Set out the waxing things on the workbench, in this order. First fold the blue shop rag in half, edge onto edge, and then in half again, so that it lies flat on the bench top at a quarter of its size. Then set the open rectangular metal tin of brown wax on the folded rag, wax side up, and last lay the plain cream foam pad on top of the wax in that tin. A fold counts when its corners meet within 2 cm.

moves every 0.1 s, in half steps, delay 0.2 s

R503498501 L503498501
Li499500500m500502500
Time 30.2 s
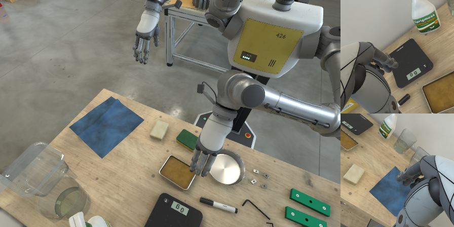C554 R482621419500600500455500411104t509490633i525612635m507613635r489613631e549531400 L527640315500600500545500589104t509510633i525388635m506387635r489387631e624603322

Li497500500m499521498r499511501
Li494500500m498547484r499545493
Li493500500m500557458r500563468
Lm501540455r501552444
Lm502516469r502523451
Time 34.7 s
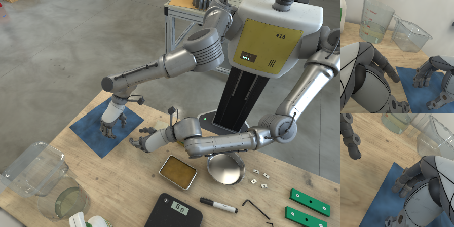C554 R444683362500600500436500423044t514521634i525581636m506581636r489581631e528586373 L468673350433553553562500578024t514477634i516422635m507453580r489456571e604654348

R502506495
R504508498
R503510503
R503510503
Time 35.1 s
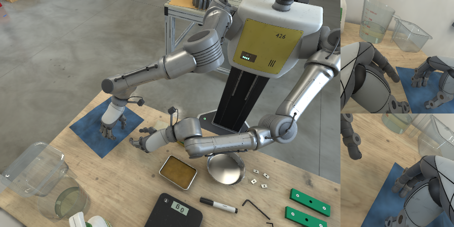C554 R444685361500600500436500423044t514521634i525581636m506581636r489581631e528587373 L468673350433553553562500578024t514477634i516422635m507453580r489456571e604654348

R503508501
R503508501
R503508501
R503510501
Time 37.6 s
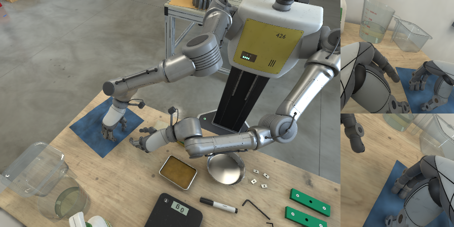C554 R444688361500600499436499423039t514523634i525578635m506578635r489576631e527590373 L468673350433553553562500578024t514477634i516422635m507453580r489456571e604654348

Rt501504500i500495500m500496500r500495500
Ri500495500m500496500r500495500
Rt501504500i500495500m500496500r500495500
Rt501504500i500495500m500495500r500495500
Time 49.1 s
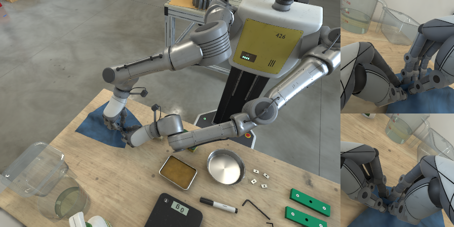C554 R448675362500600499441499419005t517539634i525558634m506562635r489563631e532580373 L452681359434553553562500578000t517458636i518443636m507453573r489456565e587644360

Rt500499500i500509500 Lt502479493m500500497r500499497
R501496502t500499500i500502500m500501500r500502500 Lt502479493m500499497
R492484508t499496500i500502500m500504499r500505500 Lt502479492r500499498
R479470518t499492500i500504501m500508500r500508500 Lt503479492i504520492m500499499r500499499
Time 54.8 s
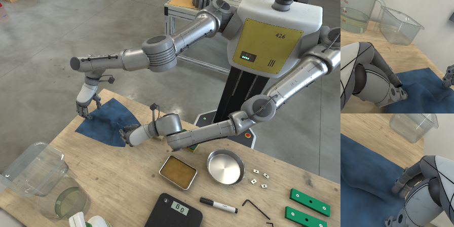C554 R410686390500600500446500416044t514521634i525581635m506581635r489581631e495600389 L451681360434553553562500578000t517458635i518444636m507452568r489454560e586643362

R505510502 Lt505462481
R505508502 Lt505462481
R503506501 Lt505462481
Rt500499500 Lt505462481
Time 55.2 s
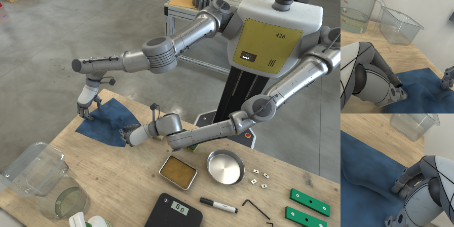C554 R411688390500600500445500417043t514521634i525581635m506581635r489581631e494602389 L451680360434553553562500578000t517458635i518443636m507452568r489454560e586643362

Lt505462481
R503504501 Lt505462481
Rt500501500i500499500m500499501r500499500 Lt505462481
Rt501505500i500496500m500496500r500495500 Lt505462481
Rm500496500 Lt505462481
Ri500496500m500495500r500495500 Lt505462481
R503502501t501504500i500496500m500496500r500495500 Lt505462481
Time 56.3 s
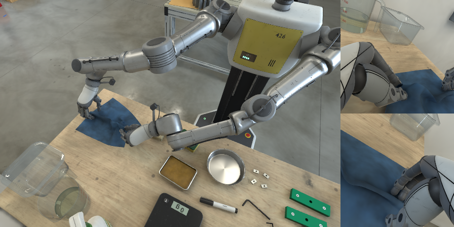C554 R410688390500600500445500417034t514524634i525575635m506574635r489572631e494602389 L451680360434553553562500578000t517458635i518443636m507452568r489454560e586643362

Rt501505500i500496500m500496500r500495500 Lt505462481
Rt501506500i500496500m500496500r500495500 Lt505462481
Rt501506500i500495500m500496500r500495500 Lt505462481
R502502499t501506500i500495500m500496500r500495500 Lt505462481
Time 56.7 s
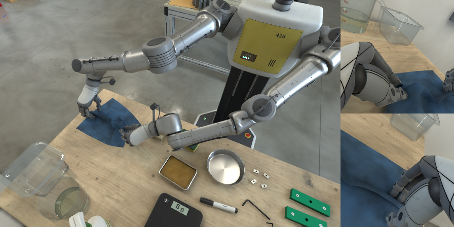C554 R411688390500600500445500417025t515528634i525569635m506568635r489565631e494602389 L451680360434553553562500578000t517458635i518443636m507452568r489454560e586643362

Rt501507500i500495500m500496500r500495500 Lt505462481
Rt501507499i500495500m500496500r500495500 Lt505462481
R503504501t501507499i500495500m500496500r500495500 Lt505462481
Rt501506500i500495500m500496500r500495500 Lt505462481
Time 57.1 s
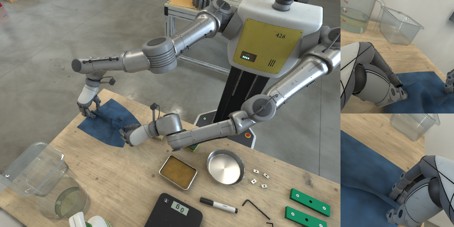C554 R411688390500600500445500417014t516533635i525563635m506563635r489559632e494602389 L451680360434553553562500578000t517458635i518443636m507452568r489454560e586643362

Rt501505500i500495500m500496500r500495500 Lt505462481
R504502500t501505500i500495500m500496500 Lt505462481
Rt501506499i500494499m500495500 Lt505462481
Rt501506500i500494499m500495500 Lt505462481
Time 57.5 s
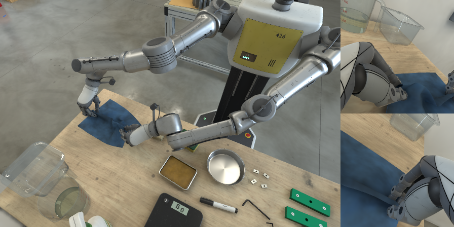C554 R411688390500600500445500417004t516538635i525558636m506558635r489554632e494602389 L451680360434553553562500578000t517458635i518443636m507452568r489454560e586643362

R503504501t500502500m500495500 Lt505462481
Rt502513496i498493497m500497498 Lt505462481
R503504501t503527489i496486494m499492496 Lt505462481
Rt505538482i494481491m499489494 Lt505462481
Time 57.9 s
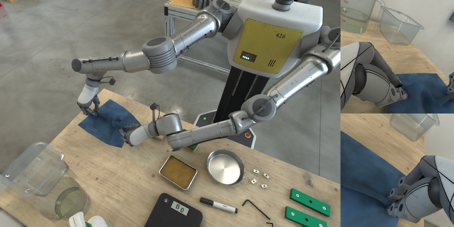C554 R411688390500600500445500417000t517539636i526554636m506554636r489552632e494602389 L451680360434553553562500578000t517458635i518443636m507452568r489454560e586643362

Rt505537482 Lt505462481
Rt505536482 Lt505462481
Rt505536482 Lt505462481
Rt505536483 Lt505462481
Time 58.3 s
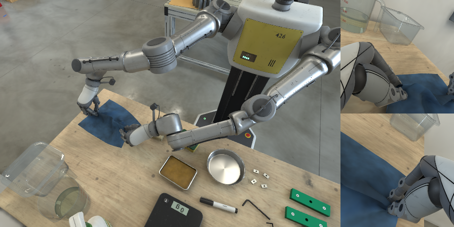C554 R411688390500600500445500417000t517542635i526553635m506554636r489552632e494602389 L451680360434553553562500578000t517458635i518443636m507452568r489454560e586643362

Rt505536483 Lt505462481
Rt505536483 Lt505462481
Rt505536482 Lt505462481
Rt505536482 Lt505462481
Rt505536482 Lt505462481
Rt505536482 Lt505462481
Rt505536482 Lt505462481
Rt505536482 Lt505462481
Rt505536482 Lt505462481
Rt505536482 Lt505462481
Rt505536482 Lt505462481
Rt505536482 Lt505462481
Rt505536482 Lt505462481
Rt505536482 Lt505462481
Rt505536482 Lt505462481
Rt505536482 Lt505462481
Rt505536482 Lt505462481
Rt505536482 Lt505462481
Rt505536482 Lt505462481
Rt505536482 Lt505462481
Rt505536482 Lt505462481
Rt505536482 Lt505462481
Rt505536482 Lt505462481
Rt505536482 Lt505462481
Rt505536482 Lt505462481
Rt505536482 Lt505462481
R502494499t505536482 L504492500t505462481
R498476494t505536482 L503486497t505462481
R495454489t505536482 L503478492t505462481
R494434485t505536482 L504470489t505462481e494482496
R491422484t505536482 L503462488t505462481e491474495
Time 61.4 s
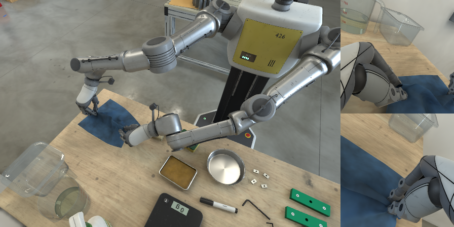C554 R410685389500600500445500417000t517542635i526553635m506554636r489552632e495602389 L450679359434553553562500578000t517458635i518443636m507452568r489454560e585643362

R488414481t505536482 L502454484t505462481e489470496
R488418481t505536482 L500450485t505462481e490470498
R488430483t505536482 L500452485t505462481e490472498
R492446486t505536482 L502460488t505462481e491478499
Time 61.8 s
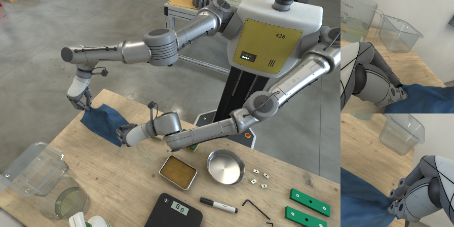C554 R407667384500600500445500417000t517542635i526553635m506554635r489552632e496592389 L449670355434553553562500578000t517458635i518443636m507452568r489454560e584635359

R493462490t505536482 L503468492t505462481e494484501
R498474494501500502500t505536482 L506478498t505462481
Rt505536482 Lt505462481
R504494500t505536482 Lt505462481
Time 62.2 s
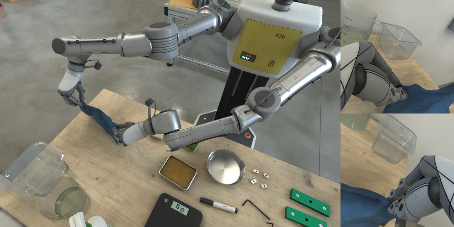C554 R405659382500600500445500417000t517542635i526553635m506554635r489552632e497588389 L448664353434553553562500578000t517458635i518443636m507452568r489454560e584630357

Rt505536482 Lt505462481
Rt505536482 Lt505462481
R503498501t505536482 Lt505462481
Rt505536482 Lt505462481
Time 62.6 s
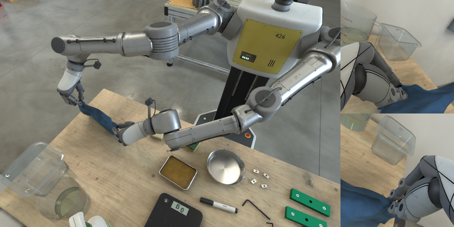C554 R405659382499600500445500417000t517542635i526553635m506554635r489552632e497588389 L448664353434553553562500578000t517458635i518443636m507452568r489454560e584630357

Rt505536482 Lt505462481
Rt505536482 Lt505462481
Rt505536482 Lt505462481
Rt505536482 Lt505462481
Rt505536482 Lt505462481
Rt505536482 Lt505462481
Rt505536482 Lt505462481
Rt505536482 Lt505462481
Rt505536482 Lt505462481
Rt505536482 Lt505462481
Rt505536482 Lt505462481
Rt505536482 Lt505462481
Rt505536482 Lt505462481
Rt505536482 Lt505462481
Rt505536482 Lt505462481
Rt505536482 Lt505462481
Rt505536482 Lt505462481
Rt505536482 Lt505462481
Rt505536482 Lt505462481
Rt505536482 Lt505462481
Rt505536482 Lt505462481
Rt505536482 Lt505462481
Rt505536482 Lt505462481
Rt505536482 Lt505462481
Rt505536482 Lt505462481
Rt505536482 Lt505462481
Rt505536482 Lt505462481
Rt505536482 Lt505462481
Rt505536482 Lt505462481
Rt505536482 Lt505462481
Rt505536482 Lt505462481
Rt505536482 Lt505462481
Rt505536482 Lt505462481
Rt505536482 Lt505462481
Rt505536482 Lt505462481
Rt505536482 Lt505462481
Rt505536482 Lt505462481
Rt505536482 Lt505462481
Rt505536482 Lt505462481
Rt505536482 Lt505462481
Rt505536482 Lt505462481
Rt505536482 Lt505462481
Rt505536482 Lt505462481
Rt505536482 Lt505462481
Rt505536482 Lt505462481
Rt505536482 Lt505462481
Rt505536482 Lt505462481
Rt505536482 Lt505462481
Rt505536482 Lt505462481
Rt505536482 Lt505462481
Rt505536482 Lt505462481
Rt505536482 Lt505462481
Rt505536482 Lt505462481
Rt505536482 Lt505462481
Rt505536482 Lt505462481
Rt505536482 Lt505462481
Rt505536482 Lt505462481
Rt505536482 Lt505462481
Rt505536482 Lt505462481
Rt505536482 Lt505462481
Rt505536482 Lt505462481
Rt505536482 Lt505462481
Rt505536482 Lt505462481
Rt505536482 Lt505462481
Rt505536482 Lt505462481
Rt505536482 Lt505462481
R505498502t505536482 Lt505462481e497512512
R510500513t505536482 L513496514t505462481
R517502525498500501500t505536482 L521500528t505462481
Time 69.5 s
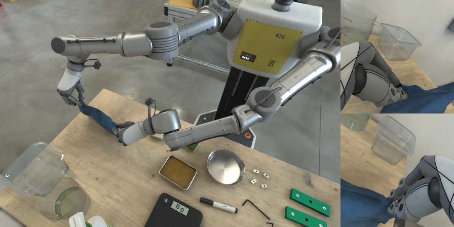C554 R405659382499600500445500417000t517542635i526553635m506554635r489552632e497588389 L448664353434553553562500578000t517458635i518444636m507452568r489454560e584630357

R525508539494502502500t505536482e499492503 L530506539496500500500t505462481e513456464
R529516546490500507500t505536482e498490505 L535516546495500498500t505462481e507434471
R530526550488500507500t505536482e492496508 L538524547494500496500t505462481e500432485
R530534550488500507500t505536482e489502509 L537528550493500494500t505462481e499456494
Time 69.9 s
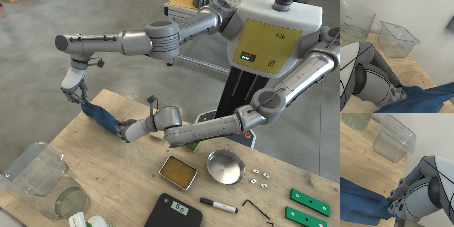C554 R408661388498600497444497417000t517542635i526553635m506554635r489552632e498586389 L451666358433554552562502578000t517458635i518444636m507452568r489454560e586622351

R530540550486500508500t505536482 L535530546493500494500t505462481
R534540549484500509500t505536482 L533528542494500496500t505462481
R537542550486500508500t505536482 L533528542494500496500t505462481
R537542550486500508500t505536482 L532528543491500495500t505462481
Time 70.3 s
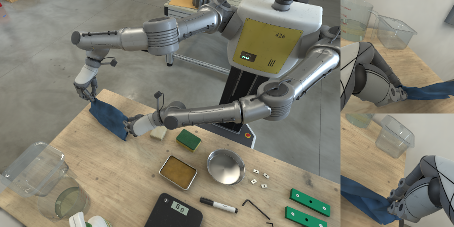C554 R413667396492599489445486418000t517542635i526553635m506554635r489552632e496585390 L456672366435557550562503578000t517458635i518444636m507452568r489454560e587617350

R534542553484500509500t505536482e465524526 L530528544491500495500t505462481
R534542553484500509500t505536482e464526528 L527528543492500497500t505462481
R531538548486500508500t505536482e470540522 L525524537493500499500t505462481
R527532538490500507500t505536482e481552511 L522522532495500498500t505462481
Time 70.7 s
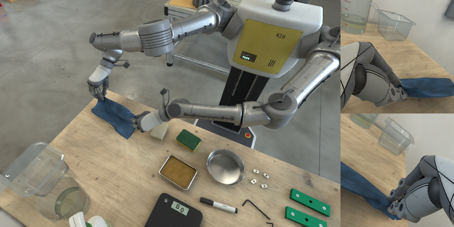C554 R420678407484596477447472420000t517542635i526553635m506554635r489552632e489590396 L463679375436562546562506578000t517458635i518444636m507452568r489454560e591627347

R522524525492498506500t505536482e487550506 L518516523497500497500t505462481
R517518519493500503500t505536482 L513512516t505462481
R510508513496500502500t505536482 L508504509497500499500t505462481
Rt505536482 L505500507t505462481
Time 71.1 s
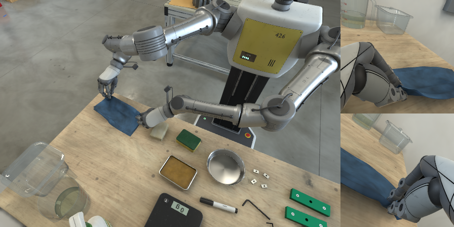C554 R425684414479593470449464422000t517542635i526553635m506554635r489552632e486598397 L466684381437564544562508578000t517458635i518444636m507452568r489454560e592631347

Rt505536482 Lt505462481
Rt505536482 Lt505462481
Rt505536482 Lt505462481
Rt505536482 Lt505462481
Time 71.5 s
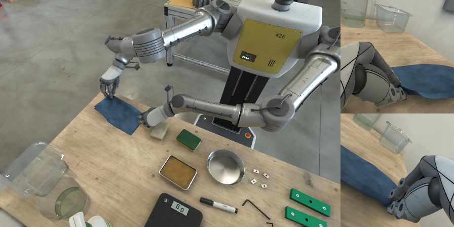C554 R425685416479593469449463423000t517542635i526553635m506554635r489552632e485599398 L467685382437565543562508578000t517458635i518444636m507452568r489454560e592631348

Rt505536482 L503498501t505462481
Rt505536482 L500500500t505462481
Rt505536482 Lt505462481
Rt505536482 Lt505462481
Rt505536482 Lt505462481
Rt505536482 Lt505462481
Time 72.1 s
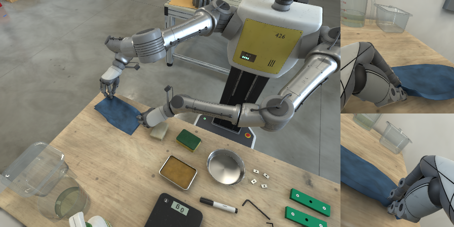C554 R425685415479593469449463423000t517542635i526553635m506554635r489552632e485599398 L466685382437565543562508578000t517458635i518444636m507452568r489454560e592631348

Rt505536482 Lt505462481
Rt505536482 Lt505462481
Rt505536482 Lt505462481
Rt505536482 Lt505462481
Rt505536482 Lt505462481
Rt505536482 Lt505462481
Rt505536482 Lt505462481
Rt505536482 Lt505462481
Rt505536482 Lt505462481
Rt505536482 Lt505462481
Rt505536482 Lt505462481
Rt505536482 Lt505462481
Rt505536482 Lt505462481
Rt505536482 Lt505462481
Rt505536482 Lt505462481
Rt505536482 Lt505462481
Rt505536482 Lt505462481
Rt505536482 Lt505462481
Rt505536482 Lt505462481
Rt505536482 Lt505462481
Rt505536482 Lt505462481
Rt505536482 Lt505462481
Rt505536482 Lt505462481
Rt505536482 Lt505462481
R502494499t505536482 L502494499t505462481
R497484493502500499500t505536482 L497486493t505462481
R491472484503500497500t505536482 L492478486502500499500t505462481
R485460476507500495500t505536482 L489468479t505462481
R481454471508500494500t505536482 L484462474502500499500t505462481
R475448467508500494500t505536482e522468484 L480458469502500499500t505462481
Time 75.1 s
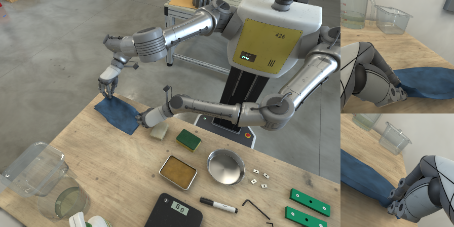C554 R424682413481594471448465422000t517542635i526553635m506554635r489552632e488596396 L465682380438565544562507578000t517458635i518444636m507452568r489454560e590627348

R473448462510500493500t505536482e523470483 L478458468502500499500t505462481
R469450459512500493500t505536482e523476483 L476460465504500498500t505462481
R469452459512502493500t505536482e522484484 L475464463t505462481
R475462463508502494500t505536482e515492489 L477468466502500499500t505462481
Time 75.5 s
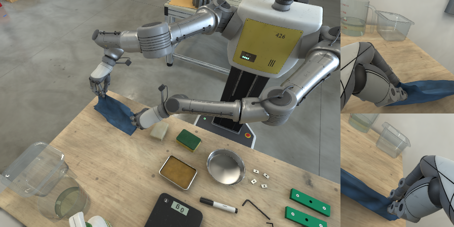C554 R419673407485596476447472420000t517542635i526553635m506554635r489552632e491590393 L460675374438565544562506578000t517458635i518444636m507452568r489454560e588620348

R480470467507500497500t505536482e511498491 L484474472502500499500t505462481
R484480478506500498500t505536482e505502496 L489480481t505462481i507536480
R492486486504500498500t505536482 L495486489t505462481
R498492494t505536482 L501494497t505462481
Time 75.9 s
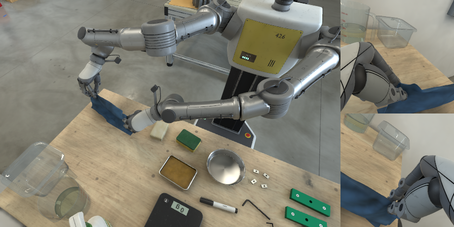C554 R413665399490598483445481419000t517542635i526553635m506554635r489552632e495587391 L455669366439565546562504578000t517458635i518444636m507452568r489454560e585615352

Rt505536482 L504496500t505462481
Rt505536482 Lt505462481
Rt505536482 Lt505462481
Rt505536482 Lt505462481
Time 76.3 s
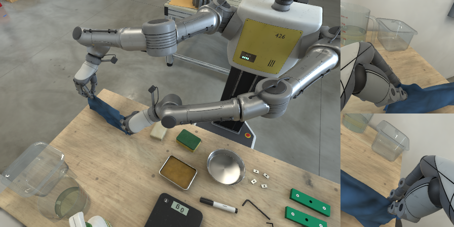C554 R411664397491598485445483418000t517542635i526553635m506554635r489552632e495587390 L453667364439565546562503578000t517458635i518444636m507452568r489454560e584616352

Rt505536482 Lt505462481
Rt505536482 L509498505t505462481
Rt505536482 L509498507t505462481
R503498503t505536482 Lt505462481
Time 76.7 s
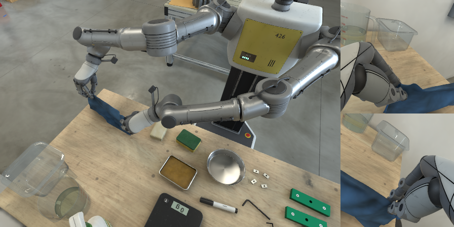C554 R411664397491598485445482418000t517542635i526553635m506554635r489552632e495587390 L454668364439565546562503578000t517458635i518444636m507452568r489454560e584615352

Rt505536482 Lt505462481
Rt505536482 Lt505462481
Rt505536482 Lt505462481
Rt505536482 Lt505462481
Rt505536482 Lt505462481
Rt505536482 Lt505462481
Rt505536482 Lt505462481
Rt505536482 Lt505462481
Rt505536482 Lt505462481
Rt505536482 Lt505462481
Rt505536482 Lt505462481
Rt505536482 Lt505462481
Rt505536482 Lt505462481
Rt505536482 Lt505462481
Rt505536482 Lt505462481
Rt505536482 Lt505462481
Rt505536482 Lt505462481
Rt505536482 Lt505462481
Rt505536482 Lt505462481
Rt505536482 Lt505462481
Rt505536482 Lt505462481
Rt505536482 Lt505462481
Rt505536482 Lt505462481
Rt505536482 Lt505462481
Rt505536482 Lt505462481
Rt505536482 Lt505462481
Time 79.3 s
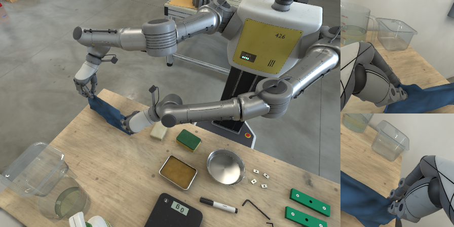C554 R411664397491598485445482418000t517542635i526553635m506554635r489552632e495587391 L454668365439565546562504578000t517458636i518444636m507452568r489454560e584615352

Rt505536482 Lt505462481
R504492500t505536482 Lt505462481
R504482500t505536482 Lt505462481
R506472499t505536482 Lt505462481
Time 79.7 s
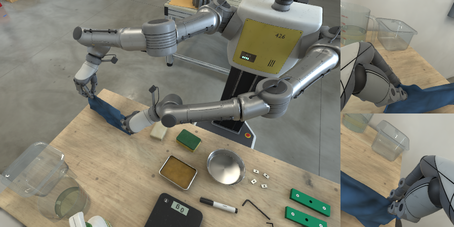C554 R411664397491598485445482418000t517542635i526553635m506554635r489552632e495587390 L454668365439565546562504578000t517458636i518444636m507452568r489454560e584615352

R509466501t505536482 Lt505462481
R507466501t505536482 Lt505462481
R504474500t505536482 Lt505462481
R504484500t505536482 Lt505462481
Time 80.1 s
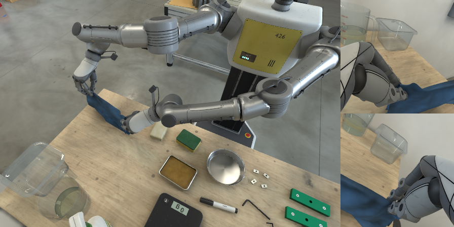C554 R412658397491598485445482418000t517542635i526553635m506554635r489552632e497583390 L454668365439565546562504578000t517458636i518444636m507452568r489454560e584615352

Rt505536482 Lt505462481
Rt505536482 Lt505462481
Rt505536482 Lt505462481
Rt505536482 Lt505462481
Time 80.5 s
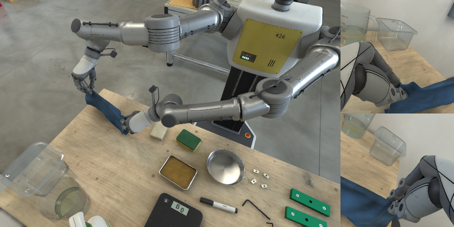C554 R413656397491598485445482418000t517542635i526553635m506554635r489552632e498582390 L454668365439565546562504578000t517458636i518444636m507452568r489454560e584615352

Rt505536482 Lt505462481
Rt505536482 Lt505462481
Rt505536482 Lt505462481
Rt505536482 Lt505462481
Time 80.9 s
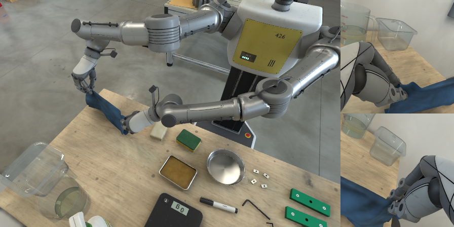C554 R413656397491598485445482418000t517542635i526553635m506554635r489552632e498582390 L454668365439565546562504578000t517458636i518444636m507452568r489454560e584615352

Rt505536482 Lt505462481
Rt505536482 Lt505462481
Rt505536482 Lt505462481
Rt505536482 Lt505462481
Rt505536482 Lt505462481
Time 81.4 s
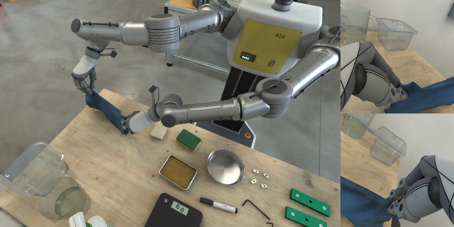C554 R413656397491598485445482418000t517542635i526553635m506554635r489552632e498582390 L454668365439565546562504578000t517458636i518444636m507452568r489454560e584615352

Rt505536482 Lt505462481
Rt505536482 Lt505462481
Rt505536482 Lt505462481
Rt505536482 Lt505462481
Rt505536482 Lt505462481
Rt505536482 Lt505462481
Rt505536482 Lt505462481
Rt505536482 Lt505462481
Rt505536482 Lt505462481
Rt505536482 Lt505462481
Rt505536482 Lt505462481
Rt505536482 Lt505462481
Rt505536482 Lt505462481
Rt505536482 Lt505462481
Rt505536482 Lt505462481
Rt505536482 Lt505462481
R503500503t505536482 Lt505462481
R504504505t505536482 Lt505462481
R508508509t505536482 Lt505462481
R513510514t505536482 Lt505462481
R517510519t505536482 Lt505462481
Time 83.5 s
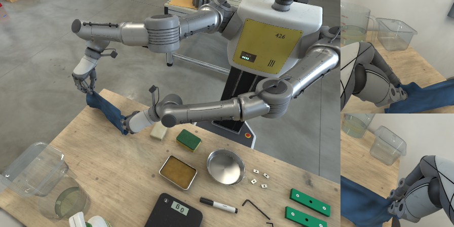C554 R413658398491598485445482418000t517542635i526553635m506554635r489552632e497583390 L454668365439565546562504578000t517458636i518444636m507452568r489454560e584615352

R519506520t505536482e493500505 Lt505462481
R520508522t505536482 Lt505462481
R517510519t505536482 Lt505462481
R513514516t505536482 Lt505462481
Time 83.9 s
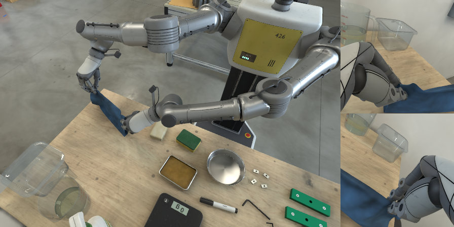C554 R416660402491598485445482418000t517542635i526553635m506554635r489552632e497583390 L454668365439565546562504578000t517458636i518444636m507452568r489454560e584615352

R508514509t505536482 Lt505462481
R507512506t505536482 Lt505462481
Rt505536482 Lt505462481
Rt505536482 Lt505462481
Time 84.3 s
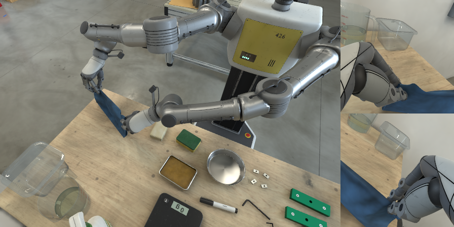C554 R418663404491598485445482418000t517542635i526553635m506554635r489552632e496585390 L454668365439565546562504578000t517458636i518444636m507452568r489454560e584615352

Rt505536482 Lt505462481
Rt505536482 Lt505462481
Rt505536482 Lt505462481
Rt505536482 Lt505462481
Rt505536482 Lt505462481
Rt505536482 Lt505462481
Rt505536482 Lt505462481
Rt505536482 Lt505462481
Rt505536482 Lt505462481
Rt505536482 Lt505462481
Rt505536482 Lt505462481
Rt505536482 Lt505462481
Rt505536482 Lt505462481
Rt505536482 Lt505462481
Rt505536482 Lt505462481
Rt505536482 Lt505462481
Rt505536482 Lt505462481
Rt505536482 Lt505462481
Rt505536482 Lt505462481
Rt505536482 Lt505462481
Rt505536482 Lt505462481
Rt505536482 Lt505462481
Rt505536482 Lt505462481
Rt505536482 Lt505462481
Rt505536482 Lt505462481
Rt505536482 Lt505462481
Rt505536482 Lt505462481
Rt505536482 Lt505462481
Rt505536482 Lt505462481
Rt505536482 Lt505462481
Rt505536482 Lt505462481
Rt505536482 Lt505462481
Rt505536482 Lt505462481
Rt505536482 Lt505462481
Rt505536482 Lt505462481
Rt505536482 Lt505462481
Rt505536482 Lt505462481
Rt505536482 Lt505462481
Rt505536482 Lt505462481
Rt505536482 Lt505462481
Rt505536482 Lt505462481
Rt505536482 Lt505462481
Rt505536482 Lt505462481
Rt505536482 Lt505462481
Rt505536482 Lt505462481
Rt505536482 Lt505462481
Rt505536482 Lt505462481
Rt505536482 Lt505462481
Rt505536482 Lt505462481
Rt505536482 Lt505462481
Rt505536482 Lt505462481
Rt505536482 Lt505461481
Rt505536482 Lt505461481
Rt505536482 Lt505462481
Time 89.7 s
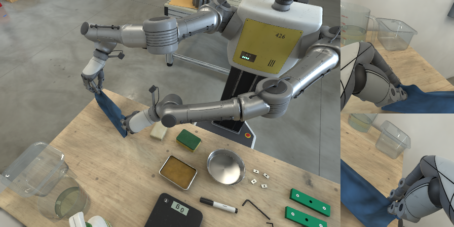C554 R418663404491598485445482418000t517542635i526553635m506554635r489552632e496585390 L454668365439565546562504578000t517458636i518444636m507452568r489454560e584615352

Rt505536482 Lt505462481
Rt505536482 Lt505461481
Rt505536482 Lt505461481
Rt505536482 Lt505461481
Rt505536482 Lt505462481
Rt505536482 Lt505462481
Rt505536482 Lt505461481
Rt505536482 Lt505461481
Rt505536482 Lt505461481
Rt505536482 Lt505462481
Rt505536482 Lt505462481
Rt505536482 Lt505461481
Rt505536482 Lt505461481
Rt505536482 Lt505461481
Rt505536482 Lt505461481
Rt505536482 Lt505461481
Rt505536482 Lt505461481
Rt505536482 Lt505461481
Rt505536482 Lt505461481
Rt505536482 Lt505461481
Rt505536482 Lt505461481
Rt505536482 Lt505461481
Rt505536482 Lt505461481
Rt505536482 Lt505461481
Rt505536482 Lt505461481
Rt505536482 Lt505461481
Rt505536482 Lt505461481
Rt505536482 Lt505461481
Rt505536482 Lt505461481
Rt505536482 Lt505461481
Rt505536482 Lt505461481
Rt505536482 Lt505461481
Rt505536482 Lt505461481
Rt505536482 Lt505461481
Rt505536482 Lt505461481
Rt505536482 Lt505461481
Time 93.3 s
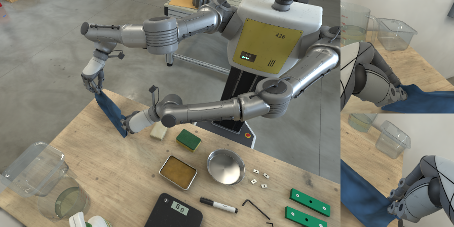C554 R418663404491598485445482418000t517542635i526553635m506554635r489552632e496585390 L454668365439565546562504578000t517458636i518444636m507452568r489454560e584615352

Rt505536482 Lt505461481
R502498499t505536482 L502496499t505461481
R498498496498502501500t505536482 L498496496t505461481
R493498494499504503500t505536482 L493496494t505461481
R492496492499504503500t505536482 L490494491499502503500t505461481
